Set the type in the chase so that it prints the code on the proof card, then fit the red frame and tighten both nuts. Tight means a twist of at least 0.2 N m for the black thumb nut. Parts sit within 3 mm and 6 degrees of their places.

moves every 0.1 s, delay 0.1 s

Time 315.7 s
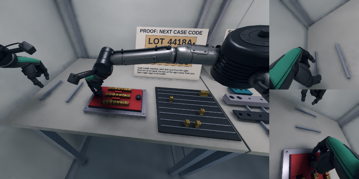C541 R454580332499600500428500570007t508531623i518562625m506544565r490541558l478541552e553517293 L397565336500600500521500402026t515482624i515425625m506457574r490460566l479461560e372535233

R500499500500520499500
R500499500500514499500t519534484i503471486m500501499r500501499l500501499
R501499500500509500500
R501499500500498500500t522535484r500501499
hold
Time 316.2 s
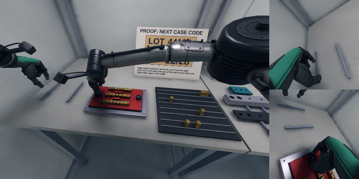C541 R454580333499600500447500585007t506531623i517562625m506545563r490542556l478542551e550515293 L397565336500600500521500402026t515482624i515425625m506457574r490460566l479461560e373535233

Rt523535484i504472487r499501500
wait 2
Rt514526490i502479491
R500500499t505508498i500494498
Rt500499500i500501500
Rt500499500i500501500
Rt501498500i500501500
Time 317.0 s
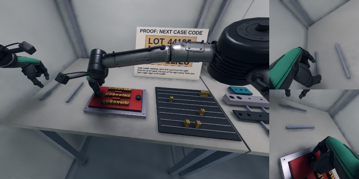C541 R454580333500600500444500583011t507528624i517565625m506545563r489543556l478542551e550516293 L397565336500600500521500402026t515482624i515425625m506457574r490460566l479461560e372535233

Rt501498500i500502500
Rt503492500i500506500m500499502r500499502l500499501
Rt505489500i499514500m500499506r501498504l500499503
Rt506492500i498515500m500498507r500499503l501498506
Rt505496501i498509500m500499507r500499506l501499504
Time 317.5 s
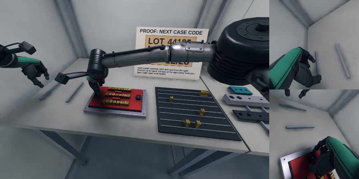C541 R454581333500600500444500583027t512518624i516577625m506543568r490541559l478541554e550516293 L397565336500600500521500402026t515482624i515425625m506457574r490460566l479461560e372535233

R500498500t503500501i499500501m500500505r500499505
R500494500i500495500m500501504r500499505l501499503
R501489500i500496500r500500502
R502481500r500500502l500499503
R508476500
